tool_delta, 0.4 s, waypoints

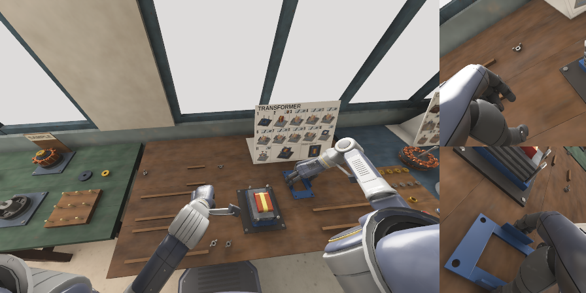R 374 633 325, 0 100 0, -99 0 -12, 90, tips 15 -4 124, 24 100 125, 6 100 125, -10 41 63, -21 40 57. L -25 560 197, 19 98 2, 10 0 -100, 24, tips 15 -20 124, 15 -73 125, 6 -43 74, -10 -40 66, -21 -39 59. Base. Camera 1455, 0 76 65, 100 0 0

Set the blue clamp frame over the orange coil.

R500501495500500500485t501539499i499477501m500481499r500500495l501500497 L500500500500500500499t500500500i500500500m500500499r500500500l500500500 B500500500
